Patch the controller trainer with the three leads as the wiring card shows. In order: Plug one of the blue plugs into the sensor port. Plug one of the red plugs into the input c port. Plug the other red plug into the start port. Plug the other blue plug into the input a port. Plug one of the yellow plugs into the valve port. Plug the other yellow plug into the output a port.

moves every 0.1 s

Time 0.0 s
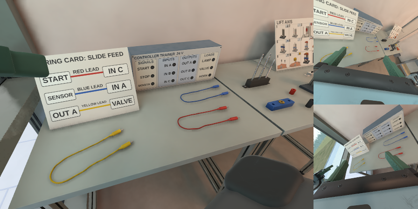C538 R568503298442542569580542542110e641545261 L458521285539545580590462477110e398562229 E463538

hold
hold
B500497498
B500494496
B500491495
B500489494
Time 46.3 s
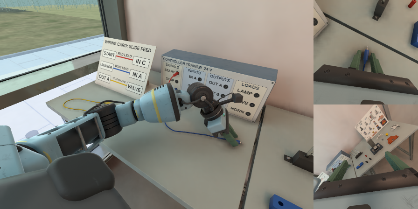C537 R582504166561542567553542426110e556546088 L568605333565573477466501406025e458579332 E545536

hold
hold
hold
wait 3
L500491499499499501500
L499478500499496501500
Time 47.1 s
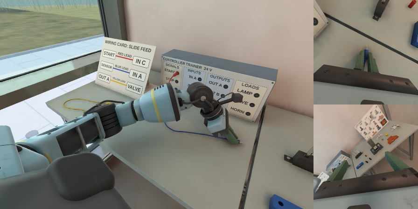C537 R582504166561542567553542426110e555546088 L568603333564573477467500406011e458579333 E545536

L498464504500489500500
L495457509500482500500
L489456516500477500500
L483461523500474500500
L477471529500473500500
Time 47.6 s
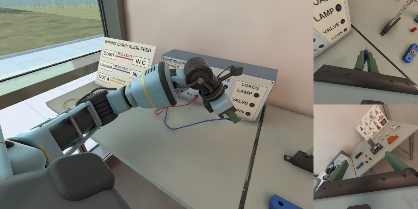C537 R582504166561542567553542426110e555546088 L563582340568573501502500400011e453569337 E545536

L473480534500472500500
L470489537500472500500
L469494537500472501500
L468497538500472501500
L469499538500473500500
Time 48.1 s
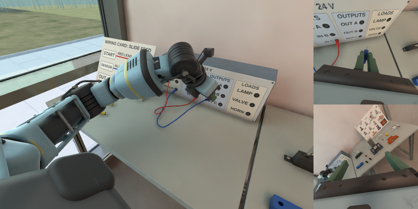C537 R582504166561542567553542426110e555546088 L547575360558573536552500415011e443565338 E545536

L472500538500476500500
L477500537500479500500
L486501533500484500500
L494501530500488501500
L502501523500493501500
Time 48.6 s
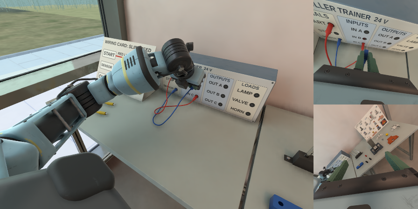C537 R582504166561542567553542426110e556546088 L536576378543573553578500437011e442564339 E545536

L507501516500496500500
L506501510
L504500505
hold
L501500501
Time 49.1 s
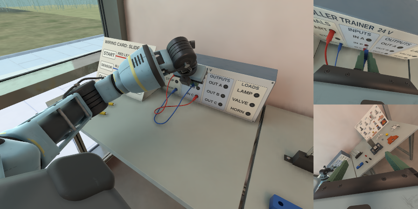C537 R582504166561542567553542426110e555546088 L539576384540573555581500442011e446564339 E545536

hold
hold
hold
L503499503
L506499506501500499500
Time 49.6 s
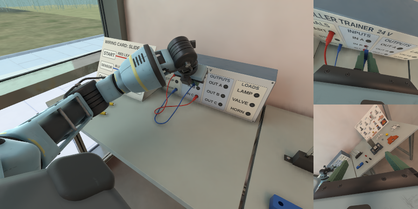C537 R582504166561542567553542426110e556546088 L540575386540573555581500441011e447564339 E545536

L507499507
L505500506
L504500506
L503500505
L503499504
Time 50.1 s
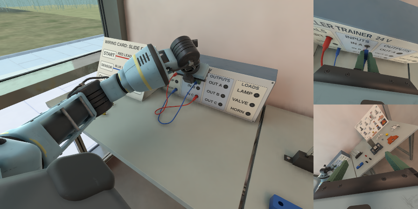C537 R582504166561542567553542426110e555546088 L542576389540573556581500442011e450563339 E545536

L503499503
L503500503
hold
hold
L503500504
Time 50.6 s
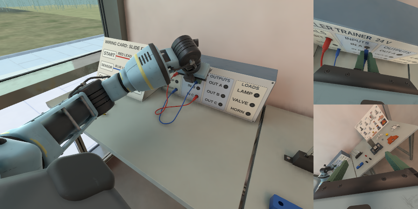C537 R582504166561542567553542426110e556546088 L543575390540573556581500442011e452563339 E545536

L505500507
L506500507
L506500507
L506500508
L505500507
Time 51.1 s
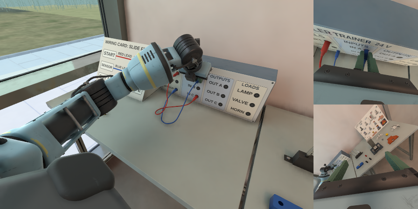C537 R582504166561542567553542426110e556546088 L544575391539574555581500442011e454562339 E545536

hold
L504500505
L503500503
L501500501
L500500500
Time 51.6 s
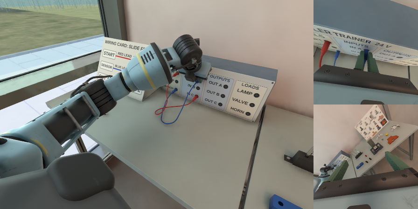C537 R582504166561542567553542426110e555546088 L544575391540573556581500442011e453563338 E545536

L500500499
L500500498
hold
hold
L500500498499500500517
hold
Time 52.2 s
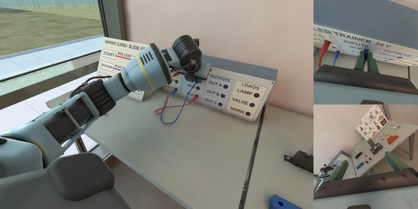C537 R582504166561542567553542426110e555546088 L544576391540573556581500442015e453563338 E545536

hold
hold
hold
hold
L495492494
L489484485500501500500
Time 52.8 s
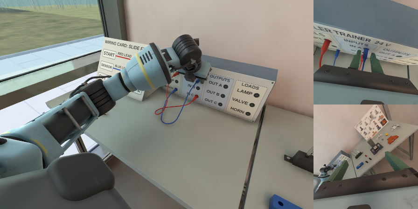C537 R582504166561542567553542426110e555546088 L544575390540573555581500442028e452562339 E545536

L481479476501503501500e478492503
L473479471500505501500
L460484475499508500500
L449492483499512501500
L443497491499515501500
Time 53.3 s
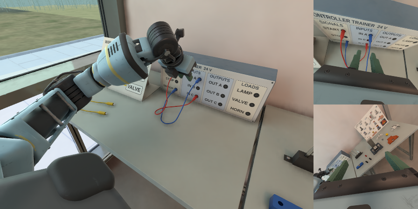C537 R582504166560542567553542426110e555546088 L528565378545573551575500434028e430559339 E545536

L442500495499516501500
L441501498499517501500
L441501499499518501500
L442502500499519502500
L442502500499520502500
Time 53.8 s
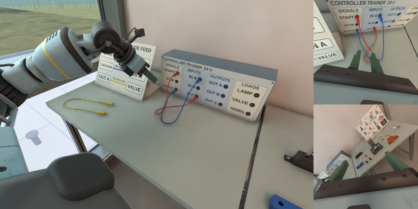C537 R582504166560542568553542426110e556546088 L492566376558575532548500412028e395548325 E545536

L441501500499520501500
L441501501499519501500e471470469
L441501501499519501500e480483476
L441502500500519501500
L441504500500519501500
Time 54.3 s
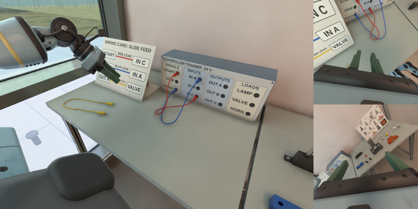C537 R582504166560542567553542426110e556546088 L459567376564577509514500401028e379533308 E545536

L442507500500518501500
L446513501500516501500
L452520501500514501500
L466528500499512501500
L480534499500510502500
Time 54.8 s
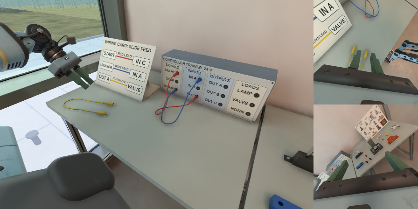C537 R582504166561542567553542426110e556546088 L433574376563577493488501401028e377533306 E545536

L493534498500508502500
L501528498500505501500
L505521498500503500500
L506515498500502500500
L505509499
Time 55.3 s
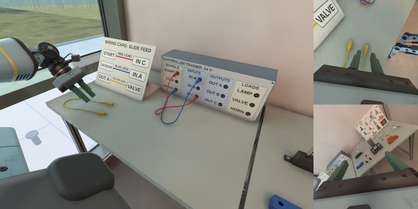C537 R582504166561542567553542426110e556546088 L431589375561578485476500403028e379535309 E545536

L502505500
hold
hold
L501500499
hold
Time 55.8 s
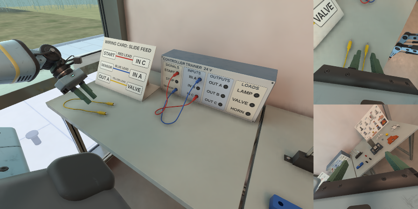C537 R582504166561542567553542426110e556546088 L432591375561578485476500403028e379536309 E545536

L500500500
hold
hold
hold
L504506498
L509512496
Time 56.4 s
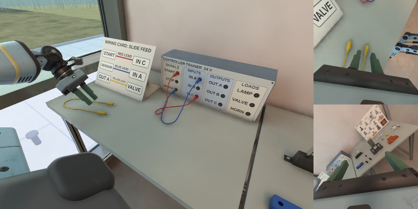C537 R582504166561542567553542426110e556546088 L433593374561578485476500403028e379536309 E545536

L512516495500501500500
L513518495
L511518496500501500500
L509516497
L506514498
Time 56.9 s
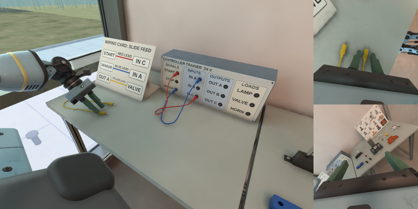C537 R582504166561542567553542426110e556546088 L439602372560578484474500403028e380537311 E545536

L503512499
L502509499
L501506500
hold
L500502500
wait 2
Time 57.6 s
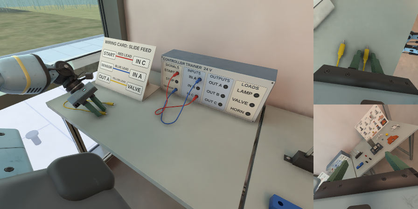C537 R582504166561542567553542426110e556546088 L439605372560578484475500403028e381538312 E545536

L500502500500500501471
hold
L501502500500500500500
hold
hold
hold
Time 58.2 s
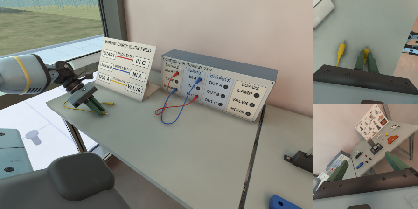C537 R582504166561542567553542426110e556546088 L439605372560578484475500403011e381538312 E545536

L501491500
L503479498500499500500
L513471492500497500500e493493490
L525471485500496500500e493494490
L535478479500494500500
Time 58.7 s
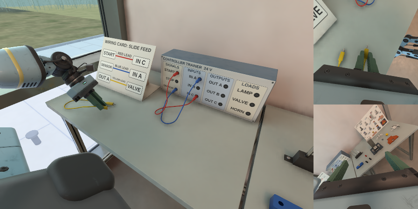C537 R582503166561542567553542426110e556546088 L445594368561578487478500402011e378535308 E545536

L541485476500493500500
L544491474500493500500
L545495474499492500500
L545497474499491500500
L545498474500491500500e505504508
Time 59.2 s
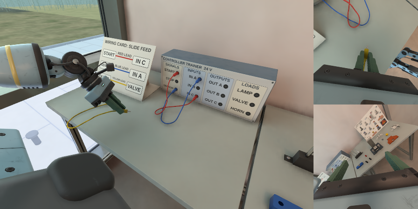C537 R582504166561542567553542426110e556546088 L470589355562579496493500400011e378531307 E545536

L545499474500491500500
L545498474500491500500
L544499474500490500500
L544499475500489500500
L546498479500489500500
